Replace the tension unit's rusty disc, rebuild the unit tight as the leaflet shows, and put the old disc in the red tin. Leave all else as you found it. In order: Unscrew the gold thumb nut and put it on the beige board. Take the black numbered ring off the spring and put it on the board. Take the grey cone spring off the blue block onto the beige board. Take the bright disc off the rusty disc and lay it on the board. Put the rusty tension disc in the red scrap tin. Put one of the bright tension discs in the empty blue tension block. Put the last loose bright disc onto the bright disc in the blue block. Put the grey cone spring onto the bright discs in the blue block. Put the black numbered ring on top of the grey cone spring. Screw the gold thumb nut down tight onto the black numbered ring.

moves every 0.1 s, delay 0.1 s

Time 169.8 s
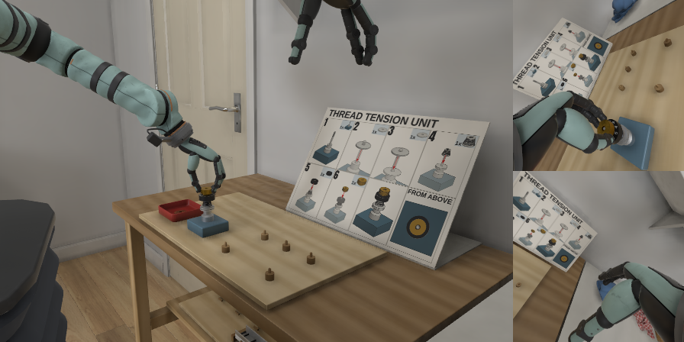C514 R522498388499600500594501534081t513490603i518589604m503589605e498436307 L470565471498600502400498493019t513476605i520445605m505446605e382486469

L499498499500523500500
L500498498500523500500
L500498498500524500500
L500498498500527500500
L499498498500530500500
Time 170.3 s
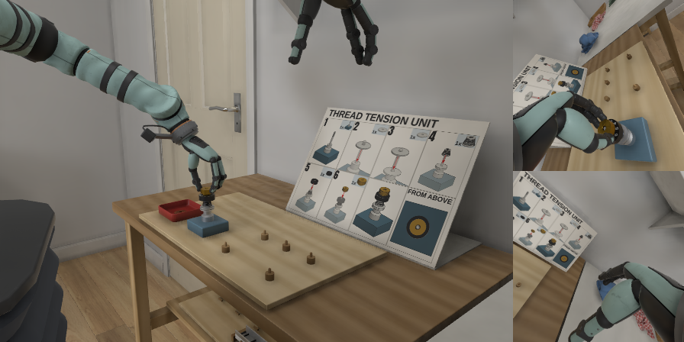C514 R522498388499600500594501534081t513490603i518589604m503589605e498436307 L471565471499600503407498537019t514476605i520444605m505446605e385486470

L499498497500535500500
L499498497500540500500
L499498497500546500500
L499498498500550500500
L499498498500550501500
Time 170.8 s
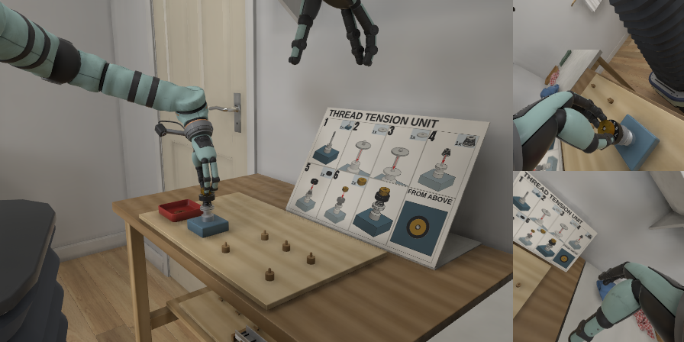C514 R522498388499600500594501534081t513490603i518589604m503589605e498436307 L471565470502600501459500591019t513476605i520445605m505446605e395497468

L499498497501550501500
L499498497501549500500
L498498498501549500500
L498498499501551500500t499486496
L498498499501552501500
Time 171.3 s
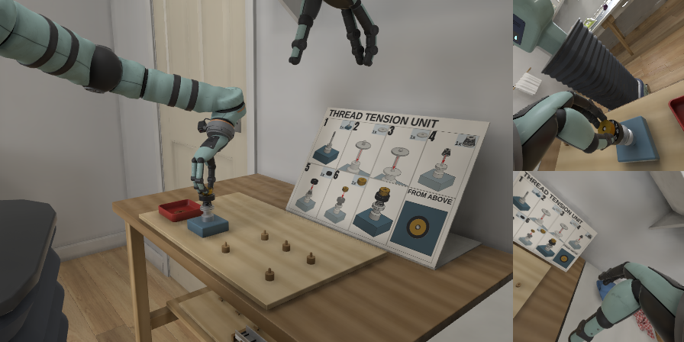C514 R522498388499600500594501534081t513490603i518589604m503589605e498436307 L470565469504600498551500586019t514477605i520445605m505446605e418501462

L498498499502553501500
L498498499502553500500
L498498499501553500500
L498498499501552500500
L498498500501548500500
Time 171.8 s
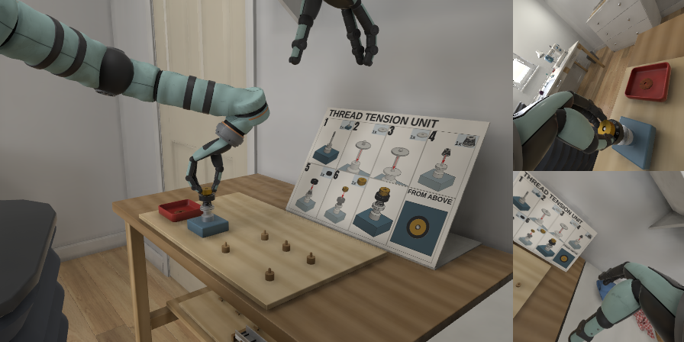C514 R522498388499600500594501534081t513490603i518589604m503589605e498436307 L469565469501600495600499502019t513477605i520445605m505446605e425502459

L498498500501544500500
L498498499501538500500
L499498500502533500500
L499498500501528499500
L499498500501523499500
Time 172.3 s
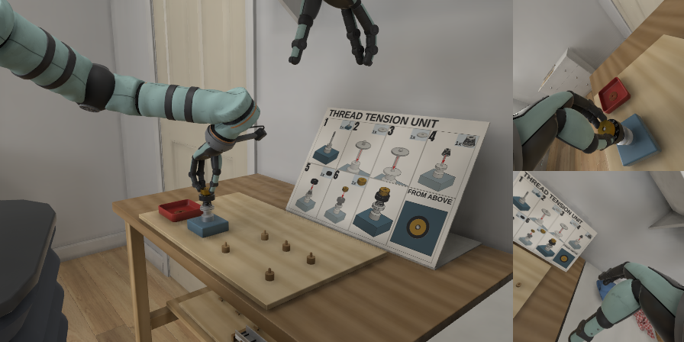C514 R522498388499600500594501534081t513490603i518589604m503589605e498436307 L469565470497600495574499433019t513477605i520445605m505446605e417510459

L499498500501514500500
hold
hold
Lt500490497i500504499m500504499
L498498500502498499500t500496500i500501500m500501500
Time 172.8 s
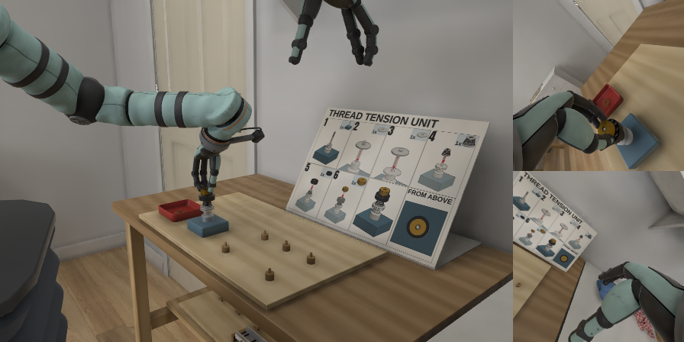C514 R522498388499600500594501534081t513490603i518589604m503589605e498436307 L469565470496600496561499421019t513477605i520445605m505446605e412516457

L498498500502496499500t500501500i500499500m500499500e504493503
L499498499501492500500t500501500i500498500m500498500
L499498499500479500500t500501500i500497500m500497500
L499498499500465499500t500501500i500497500m500497500
L500497500501456499500t500505499i500494500m500494500
